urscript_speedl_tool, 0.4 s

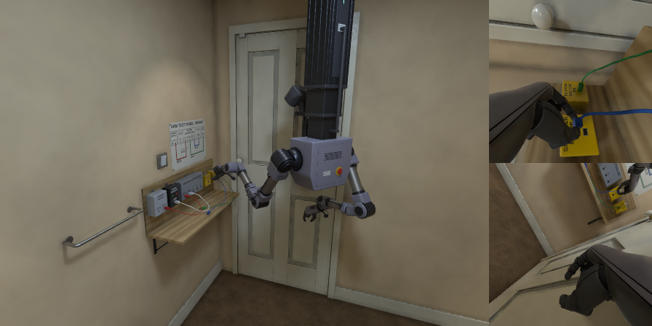R 463 855 1734, -2 90 43, -98 -11 17, 15, tips 14 25 124, 22 67 126, 5 43 74, -11 40 66, -27 38 59. L -225 550 1805, -75 64 18, -5 22 -97, 4, tips 15 -32 124, 21 -58 125, 5 -45 63, -12 -43 55, -28 -40 51. Base. Camera 1532, 0 24 97, 100 0 0

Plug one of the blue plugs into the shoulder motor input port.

speedl(in_tool([0.000, 0.000, 0.000, 0.00, 0.00, 0.00]), a=5) # right
rq_move(214) # right
set_thumb([0.000, 0.000, 0.000]) # right
set_index([0.000, 0.000, 0.000]) # right
set_middle([0.000, 0.000, 0.000]) # right
set_ring([0.000, 0.000, 0.000]) # right
set_little([0.000, 0.000, 0.000]) # right
speedl(in_tool([0.020, 0.018, 0.046, 0.00, 0.05, 0.06]), a=5) # left
rq_move(255) # left
set_thumb([0.000, 0.000, 0.000]) # left
set_index([0.000, 0.000, 0.000]) # left
set_middle([0.000, 0.000, 0.000]) # left
set_ring([0.000, 0.000, 0.000]) # left
set_little([0.000, 0.000, 0.000]) # left
set_base([0.000, 0.000, 0.000])
